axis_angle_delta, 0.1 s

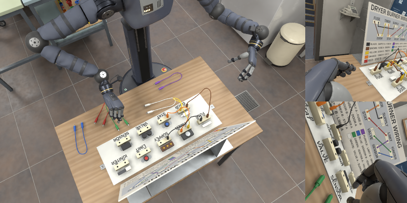R 440 -407 81, 44 -42 -79, 89 34 31, 9, tips 15 29 124, 15 64 126, 6 43 75, -10 40 66, -22 39 59. L 539 236 140, -15 -79 -59, -96 25 -9, 96, tips 15 12 123, 21 -106 124, 4 -106 125, -13 -107 122, -28 -104 102. Camera 941 -442 1131, -42 20 -89, 51 86 -4

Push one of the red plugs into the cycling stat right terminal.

right position: -1.8 -1.7 -0.7; rotation: -0.83 0.20 0.52 8.7; gripper: 0.9; thumb: 0.0 0.0 0.0; index: 0.0 0.0 0.0; middle: 0.0 0.0 0.0; ring: 0.0 0.0 0.0; little: 0.0 0.0 -0.1
left position: 0.0 0.0 0.0
